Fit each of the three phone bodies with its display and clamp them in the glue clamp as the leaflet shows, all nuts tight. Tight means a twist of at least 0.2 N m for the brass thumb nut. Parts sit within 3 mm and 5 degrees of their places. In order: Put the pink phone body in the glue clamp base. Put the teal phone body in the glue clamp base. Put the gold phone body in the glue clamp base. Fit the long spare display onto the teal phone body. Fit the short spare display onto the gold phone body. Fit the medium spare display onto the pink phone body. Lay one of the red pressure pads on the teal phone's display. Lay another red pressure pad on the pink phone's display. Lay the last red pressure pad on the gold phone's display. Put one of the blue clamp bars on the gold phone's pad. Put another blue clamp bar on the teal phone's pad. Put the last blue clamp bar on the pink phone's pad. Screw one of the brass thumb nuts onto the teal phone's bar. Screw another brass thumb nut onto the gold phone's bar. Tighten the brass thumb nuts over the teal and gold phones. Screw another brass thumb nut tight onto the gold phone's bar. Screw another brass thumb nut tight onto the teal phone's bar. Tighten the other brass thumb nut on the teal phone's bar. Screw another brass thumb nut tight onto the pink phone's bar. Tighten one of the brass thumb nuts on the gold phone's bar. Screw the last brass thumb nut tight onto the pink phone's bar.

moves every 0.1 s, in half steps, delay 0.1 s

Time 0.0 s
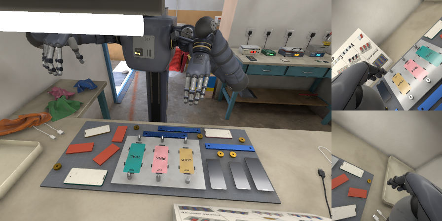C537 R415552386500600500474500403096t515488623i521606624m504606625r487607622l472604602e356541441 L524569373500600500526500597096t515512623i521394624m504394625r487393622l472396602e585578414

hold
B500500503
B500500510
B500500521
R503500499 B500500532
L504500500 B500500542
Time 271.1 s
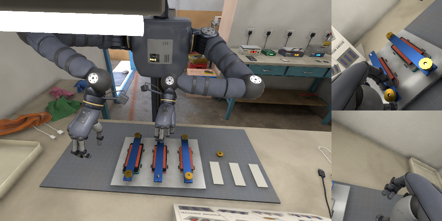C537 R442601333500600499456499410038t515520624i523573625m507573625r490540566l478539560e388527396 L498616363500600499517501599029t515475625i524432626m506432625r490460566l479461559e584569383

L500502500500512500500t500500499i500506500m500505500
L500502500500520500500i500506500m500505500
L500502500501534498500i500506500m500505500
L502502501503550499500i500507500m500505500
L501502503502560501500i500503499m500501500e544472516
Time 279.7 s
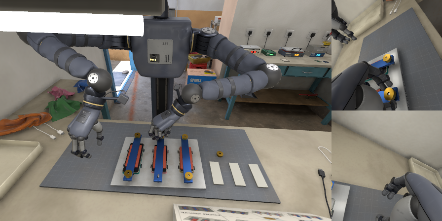C537 R442601333500600499456499410038t515520624i523573625m507573625r490540566l478539560e388527396 L498616364499600500596501527025t515473625i524433625m506433625r490460566l479461559e599559389

L500500500500516500500t500498500i500505500m500501500
L500500500500528500500i500501500m500501500
L500500500500536500500t501484495i499507498m499507497r500500498l500500499
L501500498500538500500t502473489i498512495m499513494r500500497l501500497
L501500498500540500500t501471488i498513495m499514494r500500497
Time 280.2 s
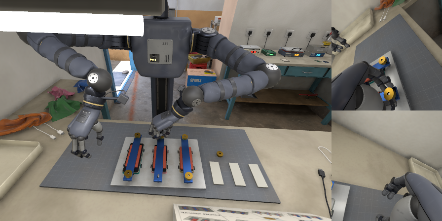C537 R442601333500600499456499410038t515520624i523573625m507573625r490540566l478539560e388527396 L498616364499600500600501508019t516470625i524437626m506436625r490460566l479461559e597559388

L500498500500540500500t500470487i497516494m500515493r500500497l501499497
L500498500500540500500t498468485i497518493m500516493r500500497
L499498502500540500500t497465483i497520492m500517492r500500497l500500498
L501498503500540500500m500515492r500500497l500500498
L501498503500540500500t493465483l500500498
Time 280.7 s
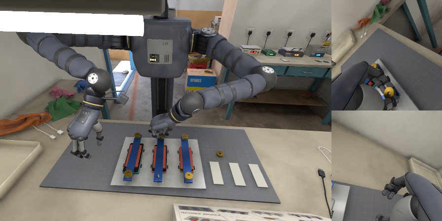C537 R442601333500600499456499410038t515520624i523573625m507573625r490540566l478539560e388527396 L498616364499600500596501472015t523467624i524436625m506439624r490460561l479460555e593561386

L502498501500540500500r500499497l500499498
L501498503498542499500e469494482
L501498503498542499500t490466483m500515493l500499498
L502498504500540500500
L503498507501540498500t491466483m500513494r500499499l500499499
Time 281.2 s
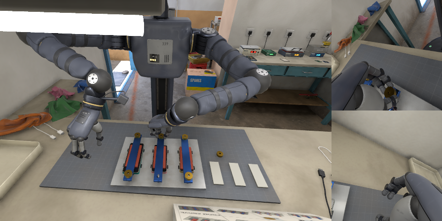C537 R442601333500600500456500410038t515520624i523573625m507573625r490540566l478539560e388527396 L498616363499600500580500440013t522467624i525436625m506440624r490459557l478459552e585562382

L503498507501542498500
L504498505500542500500t489465482m500511494r500499499
L506498506500542500500
L506498506499534497500t488466483i496522492r499498499
L506498506499518497500
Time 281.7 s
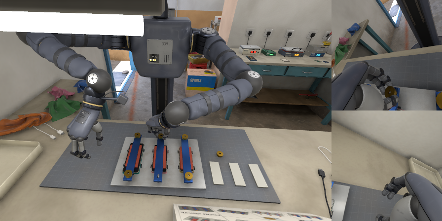C537 R442601333500600500456500410038t515520624i523573625m507573625r490540566l478539560e388527396 L497616363499600500554501416013t523466624i524435625m505442624r490458556l478458551e576563378

Lt486466483
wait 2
Lt493482493i499512496m501505497
L506496506t501500500i500501500m500501500
L506494506t500501500i500499500m500498500
L506492506t499502500i500497500m500497500
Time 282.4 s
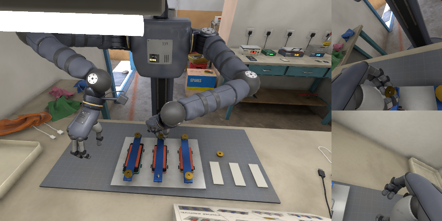C537 R442601333500600500456500410038t515520624i523573625m507573625r490540566l478539560e388527396 L497616363499600500548501412014t524467624i523434626m504442624r490457556l478458551e574562378

L506484506t498503500i500496500m500495500
L505476503t496508500i500493500m501492500r500501502l500501501e502484497
L503484499t494511500i500494500m501489501r501504504l501503503e504484498
L499494497t494508500i500498500m501491501r500501505l501502505
L498500499t495504500r500501503
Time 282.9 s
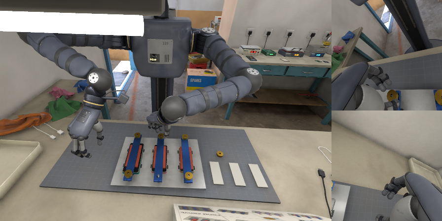C537 R443601333500600499456499410038t515520624i523573625m507573625r490540566l478539560e388527396 L498612364500600500547500412032t521476624i523427626m505431625r490459558l478460552e575560377

Lt497501500m501499500r500499504l500500502
L502500501500498500500l500500502
L509490501500486500500r500499503
L519482500500468500500r500500502l500500502
L535482501500442500500
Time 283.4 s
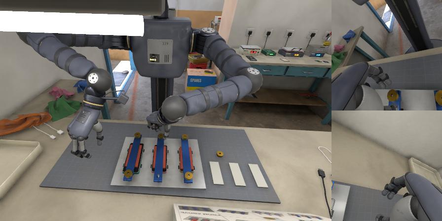C537 R442601333500600499456499410038t515520624i523573625m507573625r490540566l478539560e388527396 L499612364500600500551500414038t516480624i523427626m506427625r490459564l478461557e576559378

L548486499500424500500r500501501l501500502
L552490500500414500500r500501501e608488557
L552494500500410500500e604480564
L550500499499408502500e595478567
L550504496501408503500
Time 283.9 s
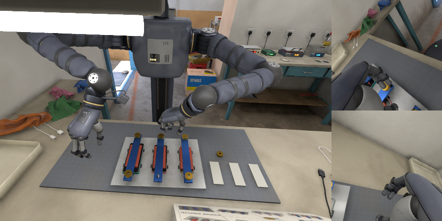C537 R443601333500600499456499410038t515520624i523573625m507573625r490540566l478539560e388527396 L510609364500600500594500465038t516480624i523427626m506427625r490460566l479461559e600557390

L547508497502412501500
L540510500500420500500
L529514502500440500500
L519518500502460501500
L510512499500480500500
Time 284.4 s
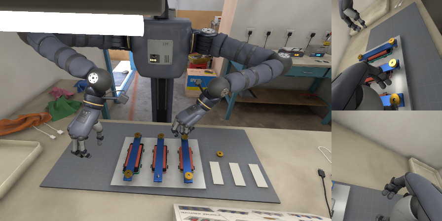C537 R443601333500600499456499410038t515520624i523573625m507573625r490540566l478539560e387527396 L522611363500600500593501537038t516480624i523427626m506427625r490460566l479461559e616554405

L503506499500492500500
L500500500
hold
L500500500
L502508501
